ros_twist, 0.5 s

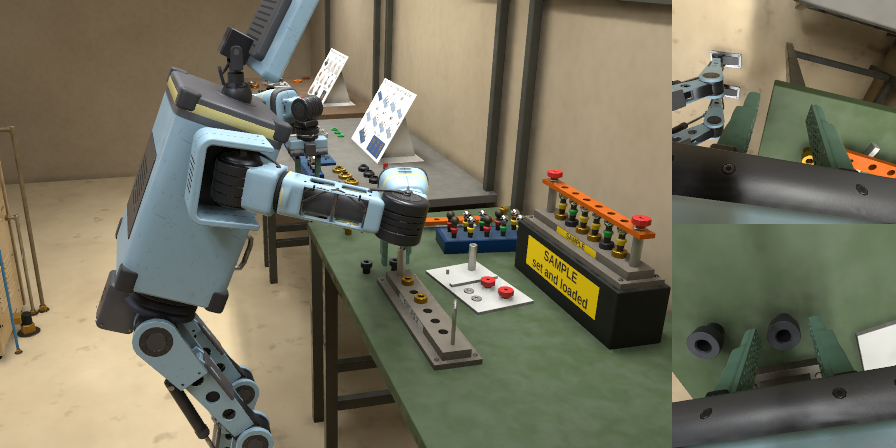R 461 -90 32, 0 0 -100, 100 -6 0, 47. L 344 342 133, 0 1 -100, 100 -5 0, 46. Base. Camera -128 -1566 731, 26 90 -36, 96 -28 0

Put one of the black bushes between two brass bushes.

right_twist: {linear: {x: 0.000, y: 0.000, z: 0.000}, angular: {x: 0.00, y: 0.00, z: 0.00}}
right_gripper: {position: 0.000}
left_twist: {linear: {x: 0.000, y: 0.000, z: 0.000}, angular: {x: 0.00, y: 0.00, z: 0.00}}
left_gripper: {position: 0.046}
cmd_vel: {linear: {x: 0.000, y: 0.000}, angular: {z: 0.000}}
